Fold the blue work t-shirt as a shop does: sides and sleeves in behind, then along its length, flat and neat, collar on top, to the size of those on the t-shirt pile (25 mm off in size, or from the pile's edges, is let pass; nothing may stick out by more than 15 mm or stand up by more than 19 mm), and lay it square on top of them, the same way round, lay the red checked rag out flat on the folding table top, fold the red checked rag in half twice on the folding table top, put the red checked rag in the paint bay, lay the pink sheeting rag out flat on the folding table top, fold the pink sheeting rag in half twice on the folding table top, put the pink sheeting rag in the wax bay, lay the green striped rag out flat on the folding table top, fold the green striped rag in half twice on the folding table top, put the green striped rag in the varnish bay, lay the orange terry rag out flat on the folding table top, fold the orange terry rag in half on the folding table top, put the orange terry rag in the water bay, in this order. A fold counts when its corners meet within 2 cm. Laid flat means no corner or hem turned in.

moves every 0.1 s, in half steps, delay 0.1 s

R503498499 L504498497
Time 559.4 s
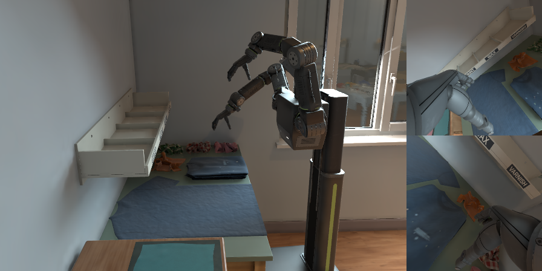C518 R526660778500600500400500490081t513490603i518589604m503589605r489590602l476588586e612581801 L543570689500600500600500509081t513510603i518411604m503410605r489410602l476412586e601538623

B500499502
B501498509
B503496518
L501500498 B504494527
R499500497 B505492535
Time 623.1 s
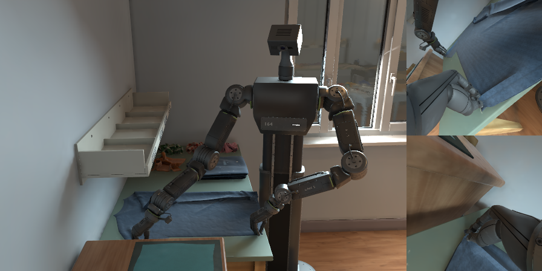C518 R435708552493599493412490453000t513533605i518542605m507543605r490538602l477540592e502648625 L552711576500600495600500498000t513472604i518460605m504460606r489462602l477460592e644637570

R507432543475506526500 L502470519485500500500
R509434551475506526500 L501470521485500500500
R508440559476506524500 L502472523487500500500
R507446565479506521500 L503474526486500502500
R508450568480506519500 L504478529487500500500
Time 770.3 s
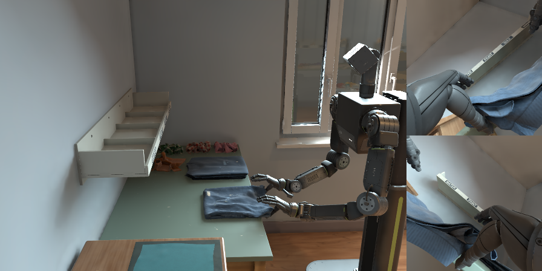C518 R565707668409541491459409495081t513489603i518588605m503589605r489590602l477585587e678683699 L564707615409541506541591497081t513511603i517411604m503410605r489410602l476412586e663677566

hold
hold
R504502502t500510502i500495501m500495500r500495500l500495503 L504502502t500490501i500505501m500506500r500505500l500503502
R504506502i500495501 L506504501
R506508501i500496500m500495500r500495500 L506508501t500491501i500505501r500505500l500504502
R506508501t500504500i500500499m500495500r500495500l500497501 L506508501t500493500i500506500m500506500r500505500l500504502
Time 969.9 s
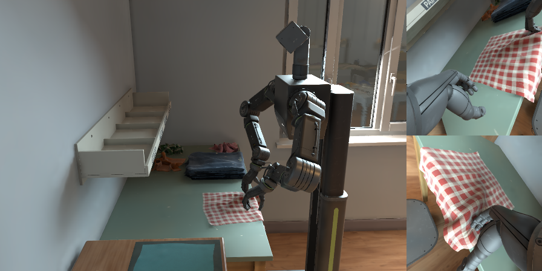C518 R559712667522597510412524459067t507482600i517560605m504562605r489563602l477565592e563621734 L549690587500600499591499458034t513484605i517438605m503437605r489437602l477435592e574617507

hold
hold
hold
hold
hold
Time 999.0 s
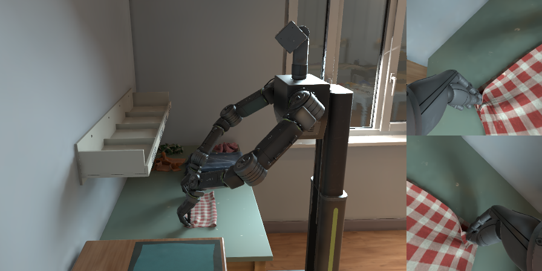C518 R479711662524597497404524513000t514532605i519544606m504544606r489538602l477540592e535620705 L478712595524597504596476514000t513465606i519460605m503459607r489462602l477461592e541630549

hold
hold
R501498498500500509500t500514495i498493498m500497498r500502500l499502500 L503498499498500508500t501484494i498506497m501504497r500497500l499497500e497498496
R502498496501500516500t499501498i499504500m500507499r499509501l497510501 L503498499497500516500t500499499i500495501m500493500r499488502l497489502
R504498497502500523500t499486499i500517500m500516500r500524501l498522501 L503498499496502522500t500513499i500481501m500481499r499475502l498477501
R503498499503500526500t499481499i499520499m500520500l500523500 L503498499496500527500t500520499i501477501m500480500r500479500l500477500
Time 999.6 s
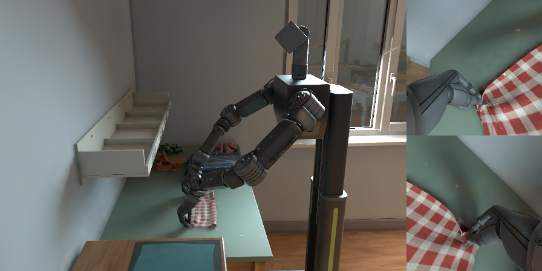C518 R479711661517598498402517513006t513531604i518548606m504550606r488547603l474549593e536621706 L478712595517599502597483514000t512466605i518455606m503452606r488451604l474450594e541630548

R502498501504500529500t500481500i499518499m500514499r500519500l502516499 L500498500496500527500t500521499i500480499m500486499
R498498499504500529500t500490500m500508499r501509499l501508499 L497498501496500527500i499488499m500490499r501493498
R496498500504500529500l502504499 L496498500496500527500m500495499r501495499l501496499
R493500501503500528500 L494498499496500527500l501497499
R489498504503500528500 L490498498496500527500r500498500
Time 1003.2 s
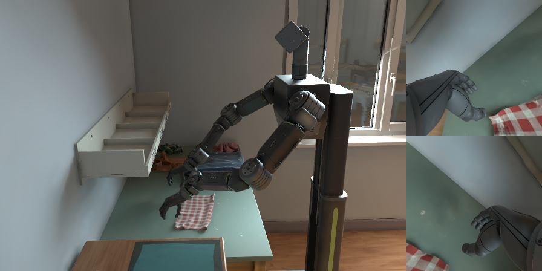C518 R461700666483599502402483513040t513513604i517566605m504565605r490566603l477568592e536620708 L460700591484599497598516514040t512487604i518434606m503435605r489434602l477432592e547637551

Le547550546
Rt500502500i500499500m500499500r500498500l500499500 Lt500499500i500502500m500502500r500502500l500502500e544546552
R503496499500498500500t500505500i500495500m500495500r500494500l500495500 L508498497500502500500t500495500i500506500m500505500r500505500l500506500e537532535
R505494498498492499500 L513494495500508500500r500505500e526518510
R510488493499484497500t500505500i500496500m500495500r500495500l500495500 L519488491500516500500i500505500m500505500r500505500l500505500
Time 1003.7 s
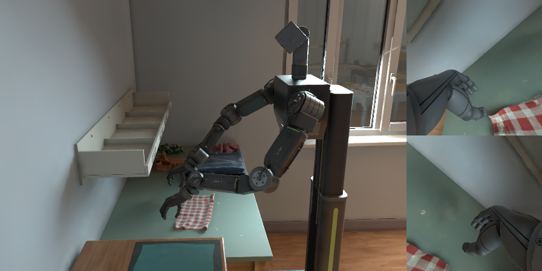C518 R461700666483599502402483511033t513516604i517562605m504562605r490561603l477564592e536620708 L460700591484599498598516512032t512483604i518439606m503438605r489438602l477437592e556645558

R513484491499476497500t500501500i501500500m500501500l500497500 L526484488500522500500t500499500i500502500m500501500
R516478485498468495500t500505499i500498500m500499500 L532478484501530498500t501495499i500504499m500501500
R519474482498462495500t500502500i500498500m500498500 L540474481502538496500t500498500i500501500m500501500
R521470479498458495500t500503500m500498500 L545472479500542496500t500497500i500502500
R523470473498456495500t500499500i500500501e489460519 L549470481500544496500t500501500i500499500
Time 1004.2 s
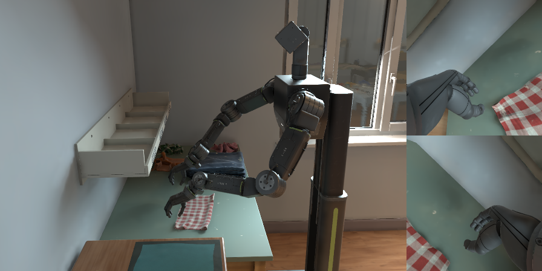C518 R464695663487599497402487486026t513521604i517559605m504559605r490559603l477561592e537615714 L468695587486599501598514488025t513479604i518443605m503441605r489441602l477439592e560644546

R523472469500456496500t500502500i500499500 L551472480501544494500i500499500
R523472464500456496500t500499500 L553470481501546494500t500501500
R525472461500456496500 L554472479501546494500
R527472455502456496500 L556472480500546496500
R529474452502456496500 L559474483500546496500
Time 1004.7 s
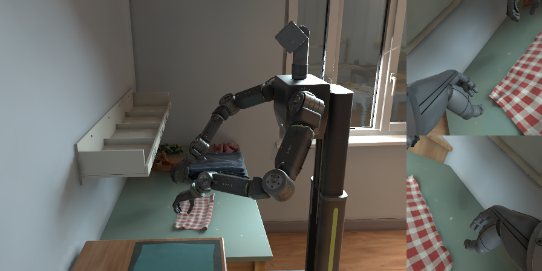C518 R469690656490599495409489459026t513520604i517558605m504559605r490559603l477561592e534607716 L477690584489599504591512460026t513480604i518442605m503441605r489441602l477439592e563636529

R529474447502456496500 L561474487500544496500
R530474446504456497500 L561476489500544496500
R531476444504456497500 L560476490500544496500
R532476440504456500500 L561478493498546495500
R532476436504458500500 L562478494498546495500
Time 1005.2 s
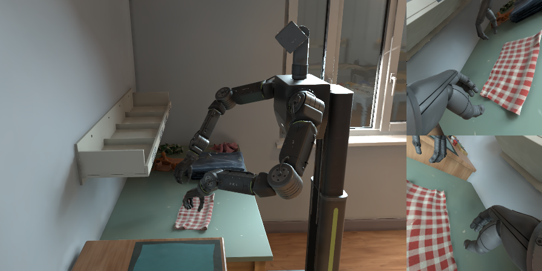C518 R475685644494600494426491433026t513520604i517558605m504559605r490559603l477561592e528597711 L489685582493600506574509434026t513480604i518442605m503441605r489441602l477439592e565626517

R535476430505458503500 L564480495497546496500
R537476425505458503500 L567480494497546496500
R538478418507458503500 L566482496497546496500
R535478415509460504500 L563482496497544496500
R534482412509462504500 L562484496497544496500
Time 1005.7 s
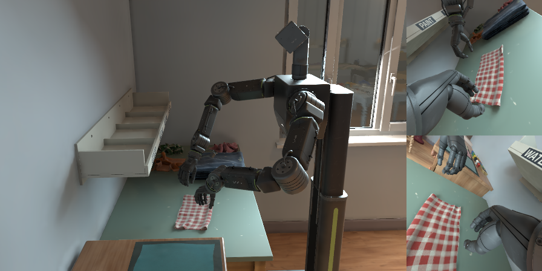C518 R481681629493600497450494414026t513520604i517558605m504559605r490559603l477561592e522588699 L502681581496600505549506413026t513480604i518442605m503441605r489441602l477439592e567618510

R535484410508462506500 L561484497497542496500
R535486410508464506500 L561486497495540496500
R535486410508464506500 L558488498495540497500
R532486411508466506500 L557490500495538497500
R534488412507468508500 L555490501496538498500
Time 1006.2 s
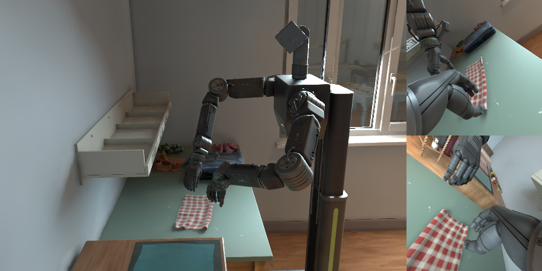C518 R488678608488599501476498403026t513520604i517558605m504559605r490559603l477561592e518581680 L515679581499600502520502402026t513480604i518442605m503441605r489441602l477439592e569614507

R531490420507470508500 L550492501496534498500
R529490429507474508500 L544492501496530498500
R524492445506480507500 L537494502496522498500
R519492460505486504500 L528494502498516499500
R514494475501490503500 L519496502498510499500
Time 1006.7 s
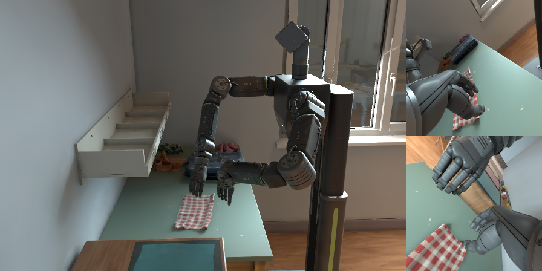C518 R493676596483599503491502400026t513520604i517558605m504559605r490559603l477561592e519576663 L523678581500600500503500400026t513480604i518442605m503441605r489441602l477439592e570612506

hold
hold
R502498501500500500500
hold
hold
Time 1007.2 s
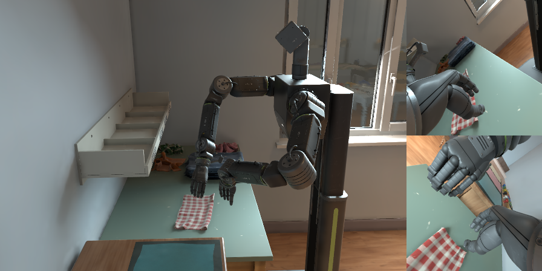C518 R493676594483599503494502400026t513520604i517558605m504559605r490559603l477561592e520575660 L524677581500600500501500400026t513480604i518442605m503441605r489441602l477439592e570612506

hold
hold
hold
R505498504 L502498505
hold
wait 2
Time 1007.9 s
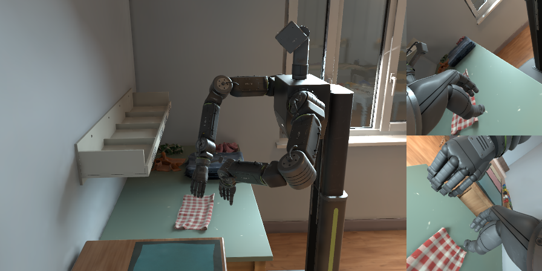C518 R494676594483599503494502400026t513520604i517558605m504559605r490559603l477561592e520575661 L524677581500600500501500400026t513480604i518442605m503441605r489441602l477439592e570612506

hold
B502498502
B510492509
B522483519
B535475529
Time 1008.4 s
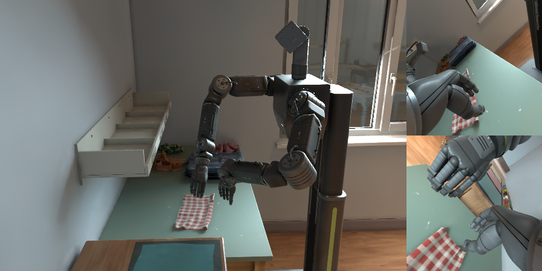C518 R491675594482598503496502400026t513520604i517558605m504559605r490559603l477561592e514575662 L522677581499600500504500400026t513480604i518442605m503441605r489441602l477439592e569612508

B543470536
B545467538
B542469536
B535475530
B524483520
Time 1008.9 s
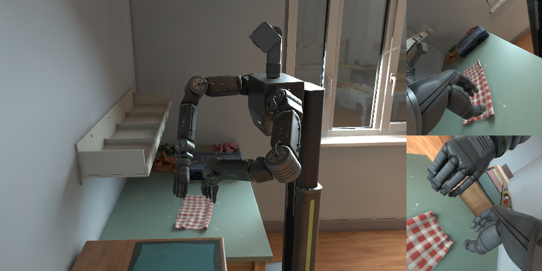C518 R472676595483599500509502400026t513520604i517558605m504559605r490559603l477561592e488575664 L504678586500600500516500401026t513480604i518442605m503441605r489441602l477439592e562612518

B510492509
hold
hold
hold
hold
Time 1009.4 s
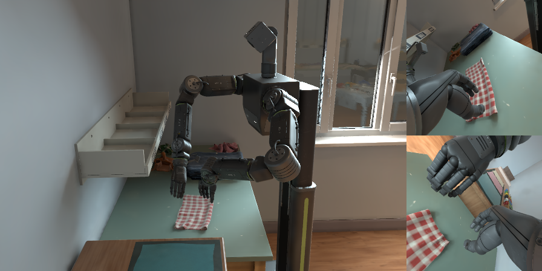C518 R472675594483598500511502401026t513520604i517558605m504559605r490559603l477561592e485575664 L504677585500600500518500402026t513480604i518442605m503441605r489441602l477439592e562612519

hold
hold
hold
hold
hold
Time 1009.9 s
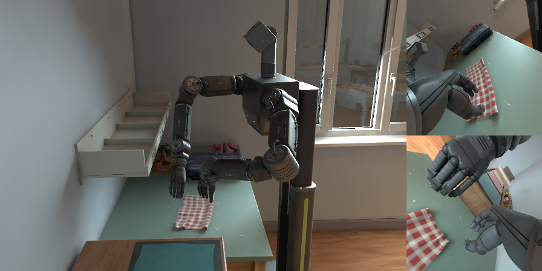C518 R471676594483599500511502401026t513520604i517558605m504559605r490559603l477561592e485575664 L503677586500600500518500402026t513480604i518442605m503441605r489441602l477439592e561612520

hold
hold
hold
hold
R504508502e502510496 L504508502e499510502
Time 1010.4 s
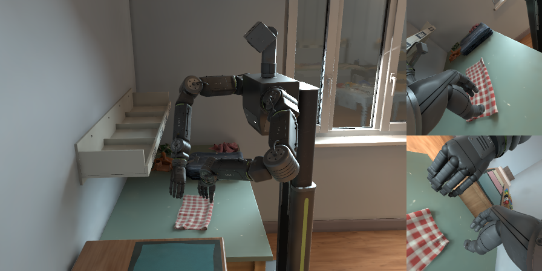C518 R471676594483599500511502401026t513520604i517558605m504559605r490559603l477561592e485575664 L503677586500600500518500402026t513480604i518442605m503441605r489441602l477439592e561612520

R503524504e502526496 L504524502e499526502
R501544503e502546496 L501544503e497544501
R501558503e502560496 L501558503e496556503
R501562503e502564496 L501562503e496560503
R504560502e501562498 L501560503e499560502
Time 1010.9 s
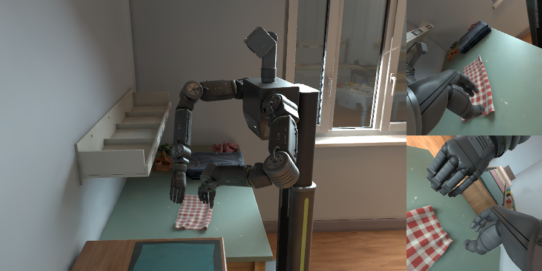C518 R470685594483599500511502401026t513520604i517558605m504559605r490559603l477561592e485584664 L503686586500600500518500402026t513480604i518442605m503441605r489441602l477439592e561620520

R504556502e501560498 L501556503e499558502
R504548502e502550496 L501548503e500554500
R501534503e502536496 L502534501e499544497
hold
hold
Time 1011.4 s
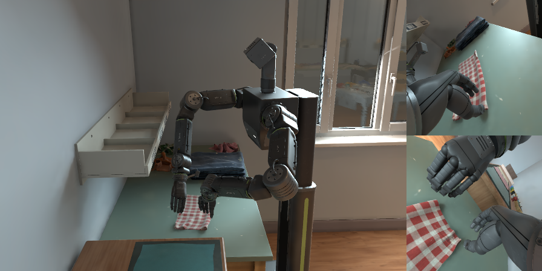C518 R471694594483599500511502401026t513520604i517558605m504559605r490559603l477561592e485594664 L503696586500600500518500402026t513480604i518442605m503441605r489441602l477439592e561630520

hold
hold
R501502503499502497500t500501500i500499500m500499500r500499500l500499500 L499502506500502500500t500499500i500501500m500501500r500501500l500501500
R501504503500502496500t500504500 L496504509500504500500t500496500i500502500
R498508504499504493500t500501500 L490508513500508500500t500499500i500501500r500501500
R498512504498506490500t500503500i500498500m500499500e500516496 L484510515500512500500t500497500i500502500m500501500
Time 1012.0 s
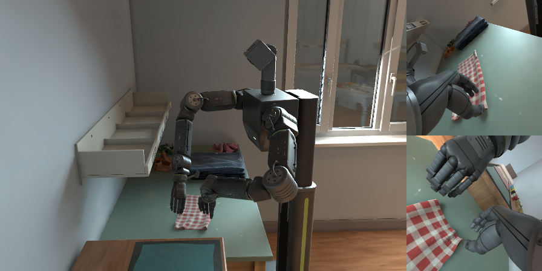C518 R471694594484599500510502400024t513522604i517557605m504558605r490558603l476560592e485594663 L502696586500600500516500401024t513479604i518443605m503442605r489441602l476440592e560632520

R496520505498510486500t500499500i501500500e497528501 L481516518500516500500t500501500i500499500
R495526506499510484500i500501500e496536505 L479520521500518500500
R496532509500510482500i500501500e497544505 L478526523499518502500i500499500e476524518
R496536509500510485500e498546508 L479528521497516501500
R497538505500508487500 L484532519497512501500
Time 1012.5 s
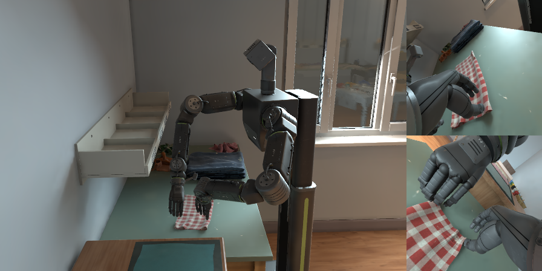C518 R470699595495600500504500400024t513522604i518558605m504558605r490558603l476560592e485600664 L498700590500600500505500400024t513479604i518442605m503443605r489442602l476440592e554637525

R498540504500506491500 L489534515500510500500
R498540504 L493536510500506500500
R499538502 L499538506
R501536503500502500500e505544503 L503536504
R501530503 L504532502
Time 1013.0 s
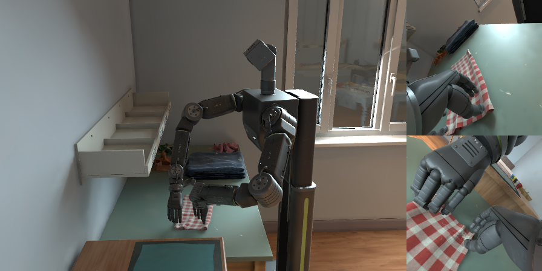C518 R469709595500600500501500400024t513521604i518558605m504558605r490558603l476560592e486610664 L496709592500600500500500400024t513479604i518442605m503443605r489442602l476440592e551641529

R503524504 L502522501
R501516503 L499516502
hold
hold
hold
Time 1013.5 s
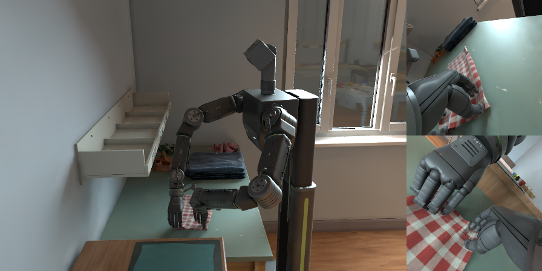C518 R469712595500600500500500400024t513521604i518558605m504558605r490558603l476560592e486613664 L496712592500600500500500400024t513479604i518442605m503443605r489442602l476440592e550642530

hold
R502500501 L502500501t500500501
R502502501 L502502501
R501504503
R501504503 L501502503
R503504504m499501501 L501504503
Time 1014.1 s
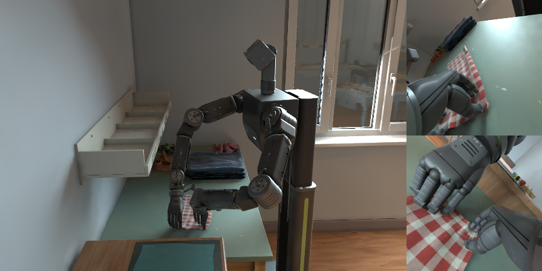C518 R469713595500600500500500400023t513521604i518557605m504557605r490558602l476560592e486614664 L496712592500600500500500400024t513479605i518442605m503443605r490442602l476440592e550643530

hold
L502504501t500500499
hold
Rm500501501
Rt500499501 Lm500499500
Rm501501501
hold
Rt500502500i500498500m500497500r500496500l500497500 L503502504t500498500i500503500m500502500r500503500l500503500
